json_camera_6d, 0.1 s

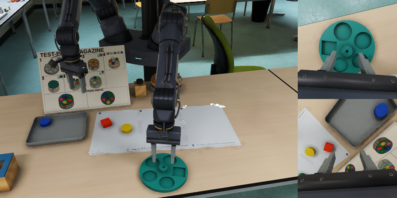R -302 -47 1104, 3 85 53, -84 -27 47, 60. L 50 208 904, 1 93 38, -99 -5 14, 52. Base. Camera 722, -3 -85 -53
{"right": {"position": [-0.302, -0.047, 1.104], "rotation": [-0.543, 0.459, -0.703, -0.839, -0.266, 0.474], "gripper": 0.060}, "left": {"position": [0.050, 0.208, 0.904], "rotation": [-0.150, 0.374, -0.915, -0.989, -0.050, 0.141], "gripper": 0.052}, "base": [0.000, 0.000, 0.000]}

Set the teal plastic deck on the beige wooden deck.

{"right": {"position": [-0.302, -0.048, 1.104], "rotation": [-0.543, 0.459, -0.703, -0.839, -0.266, 0.474], "gripper": 0.060}, "left": {"position": [0.051, 0.209, 0.904], "rotation": [-0.149, 0.375, -0.915, -0.989, -0.051, 0.141], "gripper": 0.050}, "base": [0.000, 0.000, 0.000]}
